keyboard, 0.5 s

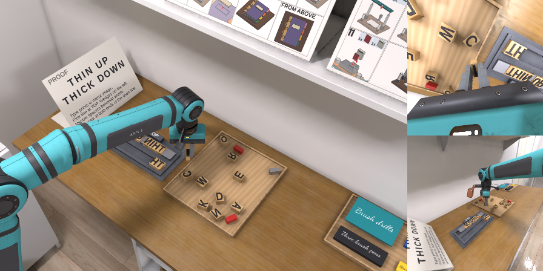R -46 1058 866, 0 100 0, -100 0 0, 13. Base. Camera 1137, 0 75 67, 100 -1 0

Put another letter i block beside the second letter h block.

> a63 r1 w9 e19 x4
